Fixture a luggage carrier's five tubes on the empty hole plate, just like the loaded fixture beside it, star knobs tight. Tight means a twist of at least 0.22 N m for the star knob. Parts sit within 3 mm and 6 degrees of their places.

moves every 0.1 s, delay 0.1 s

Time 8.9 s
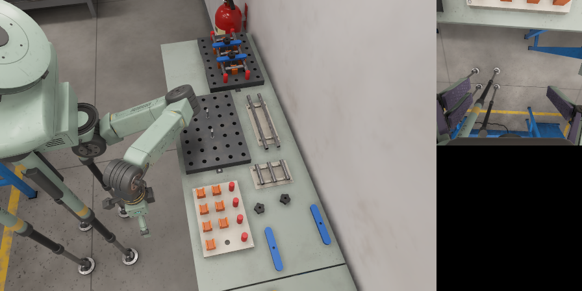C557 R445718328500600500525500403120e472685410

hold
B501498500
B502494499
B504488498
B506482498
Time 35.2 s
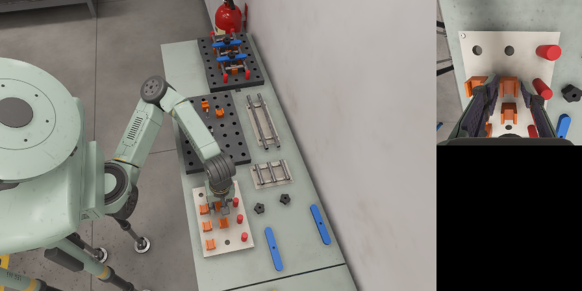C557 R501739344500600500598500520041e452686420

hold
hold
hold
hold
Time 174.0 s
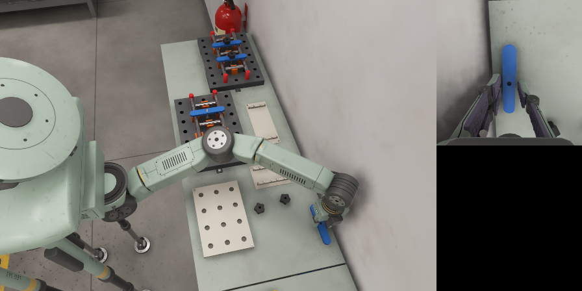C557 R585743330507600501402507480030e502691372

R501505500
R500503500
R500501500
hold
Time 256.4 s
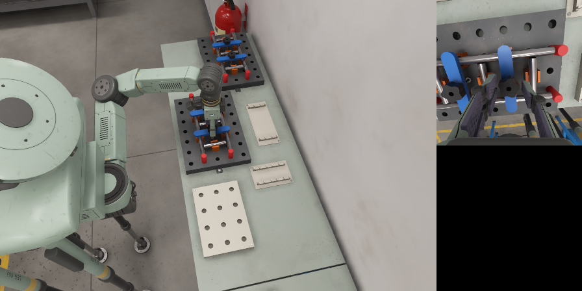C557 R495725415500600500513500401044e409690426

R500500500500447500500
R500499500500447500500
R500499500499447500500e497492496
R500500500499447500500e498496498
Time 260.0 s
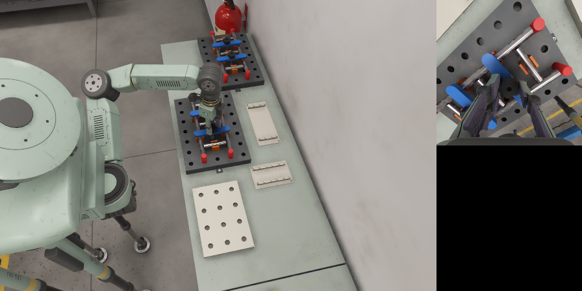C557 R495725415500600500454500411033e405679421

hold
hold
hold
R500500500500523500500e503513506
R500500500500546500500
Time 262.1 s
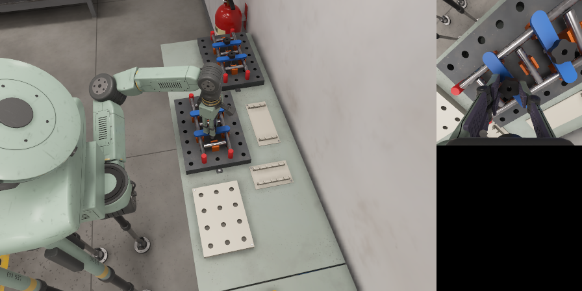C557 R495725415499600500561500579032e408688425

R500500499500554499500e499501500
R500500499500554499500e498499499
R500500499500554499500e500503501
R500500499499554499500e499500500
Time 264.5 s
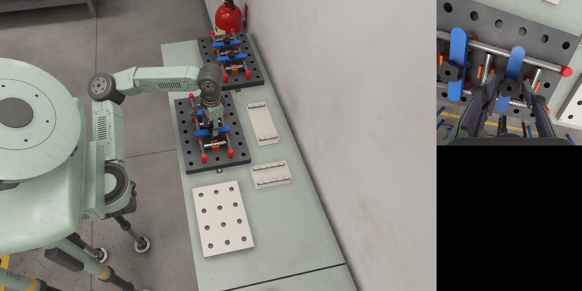C557 R495726415500600500554500416044e407686424

R500500500500448500500e498494497
R500499500499448499500e499501500
R501500500499449499500e500502501
R500500500500448500500e500498499
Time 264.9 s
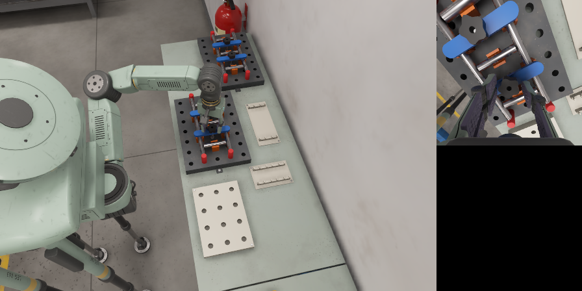C557 R495726415500600500598500478044e406681422

R500500500500448501500e501500500
R500500500500449500500e500498499
R500500500500449500500e499500500
R500500500500448500500e500504502
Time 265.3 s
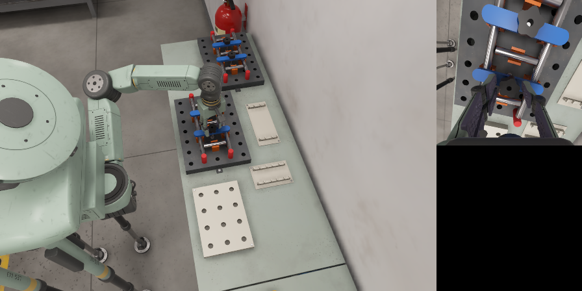C557 R495725415500600500584500554044e406680422

R500500500500449500500e500502501
R500500500500449500500e500500500
R500500500500449500500e499498499
R500500500499448500500e500500500
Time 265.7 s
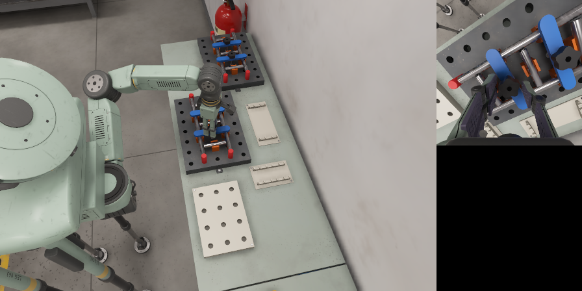C557 R495725415500600500522500598044e406681422

R500500500499448500500e499499499
R500500500500447500500e501503501
R500500500500448500500e500500500
R500500500500449500500e501501501
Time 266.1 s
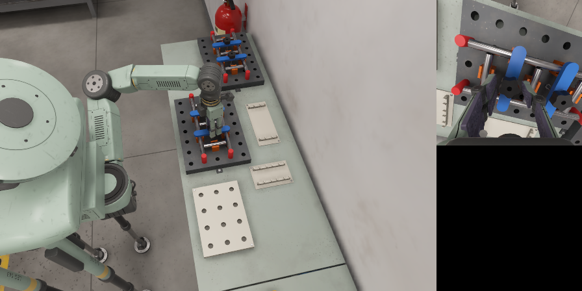C557 R495725415500600500438500578044e406681422

R500500500500449501500e500497499
R500500500500449500500e501500500
R500500500500449500500e500501500
R500500500499448500500e500503501
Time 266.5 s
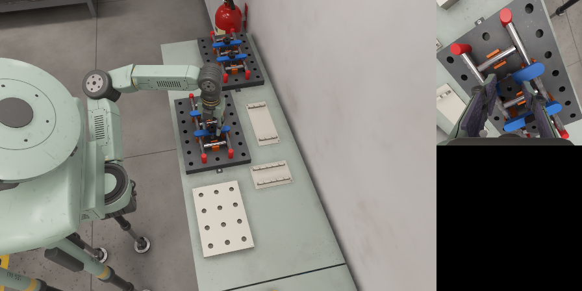C557 R495725415500600500401500512044e406681422

R500500500500448500500e500499500
R500500500500449500500e500500500
R500500500500452500500
R500500500499470500500e499494497
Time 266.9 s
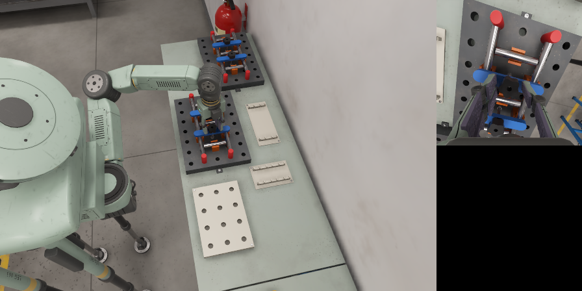C557 R495726415500600500421500439044e405680421

hold
R500500500500499500500
R500500500500500500460
R500500500500500500460
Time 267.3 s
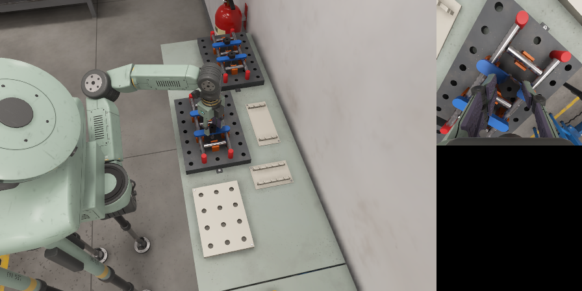C557 R495725415500600500433500426044e405679421

R500500500500500500460
R500500500500500500461
hold
hold
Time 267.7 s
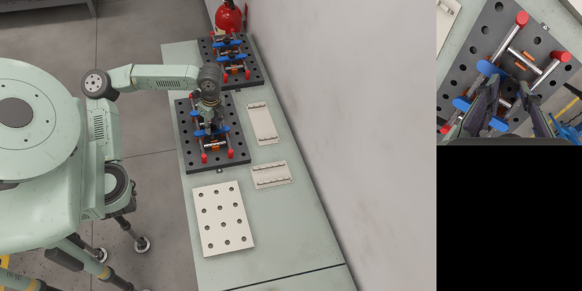C557 R495725415500600500433500426033e405679421

hold
hold
hold
hold
R500500500500523500500
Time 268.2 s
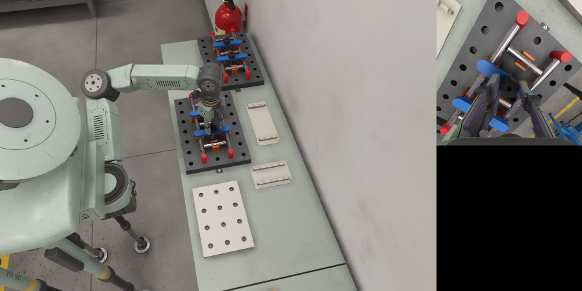C557 R495725415500600500433500426032e405679421

R500500500500546500500
R500500500501552500500
R500500500501553500500
R500500500500554500500e502508503
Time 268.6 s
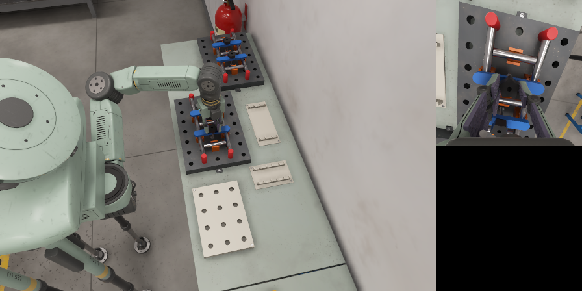C557 R495725415500600500405500470032e407685424

R500500500500553500500e500500500
R500500500500554500500e499497499
R500500500500553499500e500502501
R500500500500554499500e499501500
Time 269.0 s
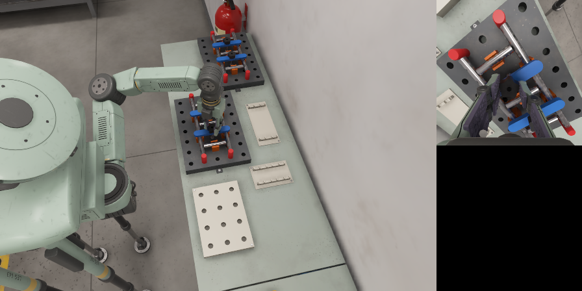C557 R495725415500600500413500549032e408687425

R500500500500554499500e500501500
R500500500500553499500e499500500
R501500500500553499500e500502501
R501500500500553499500e499500500
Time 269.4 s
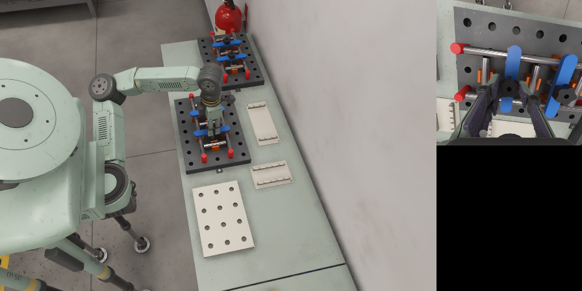C557 R495726415499600500486500599032e408688425

R501500500500554499500e499502500
R501500500500553499500e499501500
R501500500500554499500e499503501
R500500499500555499500e498500500
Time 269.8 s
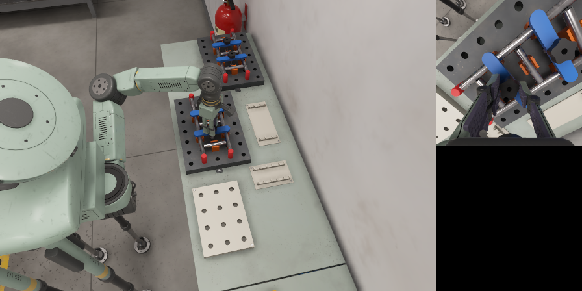C557 R495726415499600500562500578032e408688425

R500500499500554499500e499501500
R500500499499554499500e498501500
R500500499499552499500e500503501
R500500499499543499500e498498499
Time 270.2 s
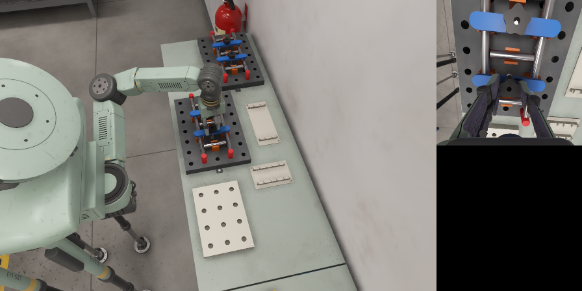C557 R495726415499600500598501519032e408688425

R500500499499533499500e498496498
R500500499499528499500
R500500499499526499500
R500500499499520499500e500506502
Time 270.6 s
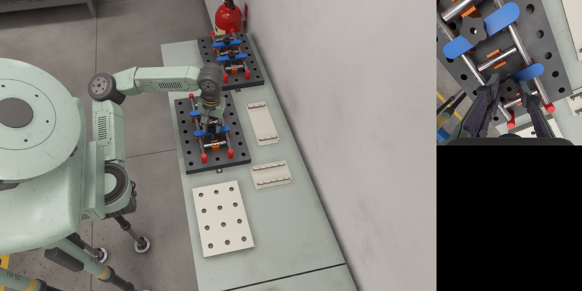C557 R495726415500600501592501461032e408688425

R500500499499514499500e498498499
R500500499499511500500e497495498
R500500499499510500500
R500500499499509500500e498500500
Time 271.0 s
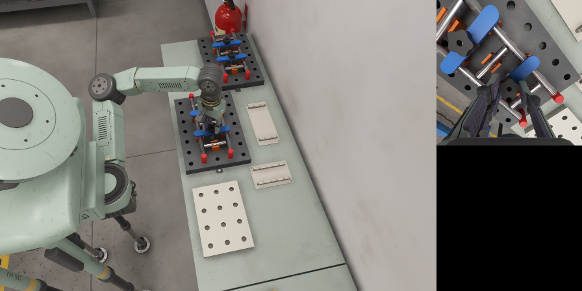C557 R495726415500600501582501443032e408687425

R500500499499509500500
R500500499499506500500
hold
hold
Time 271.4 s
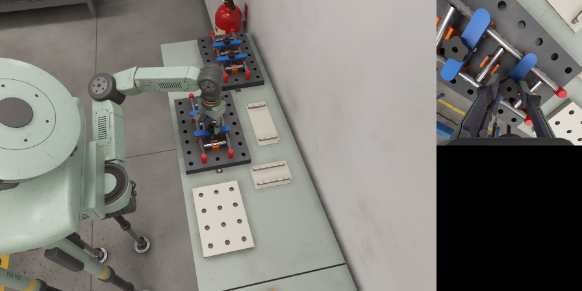C557 R495726415500600501577501436032e408687425

R500500499499501500516
hold
hold
hold
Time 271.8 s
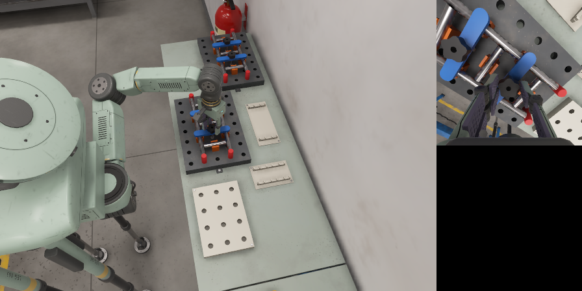C557 R495726415500600500576500435041e408687425

hold
hold
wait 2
R499495500
R499488500
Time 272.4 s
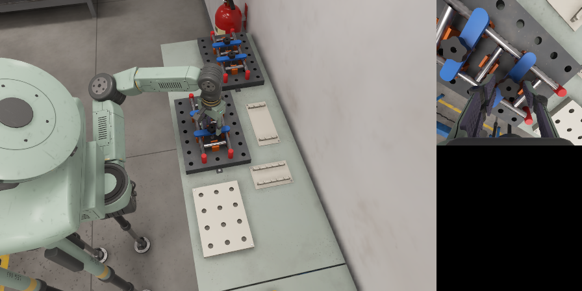C557 R495726415500600500576500435048e408687425

R499479500
R497471499
R488466498
R479466496500500500512
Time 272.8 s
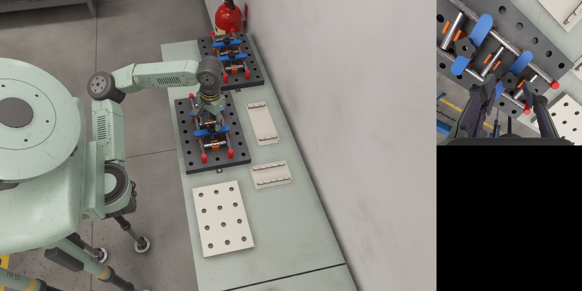C557 R493715415500600500576500435048e407682423

R474473495
R475482495e479493492
R478490496
R482494496
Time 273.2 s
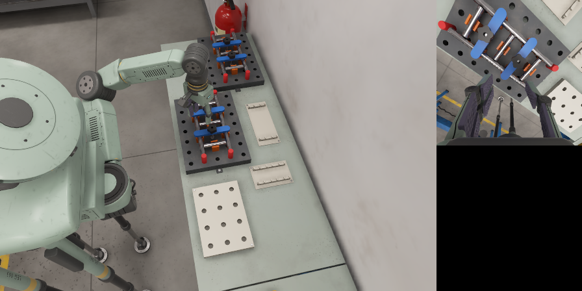C557 R484705413500600500576500435060e401679420

R487500497
R492503498
R496503500
hold
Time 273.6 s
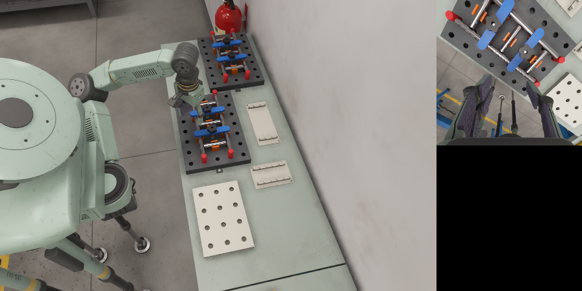C557 R478704412500600500576500435060e395680419

hold
hold
hold
hold
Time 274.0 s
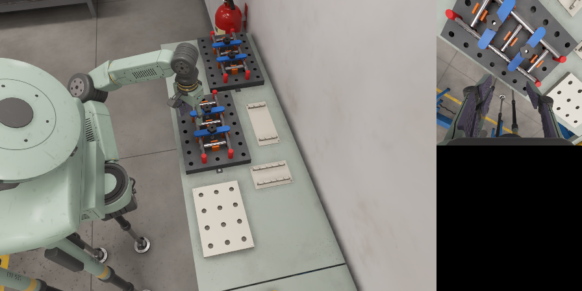C557 R477704412500600500576500435060e395680419

hold
hold
hold
hold
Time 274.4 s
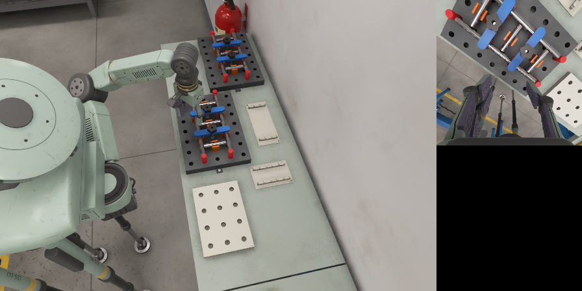C557 R477704412500600500576500435060e395680419

done
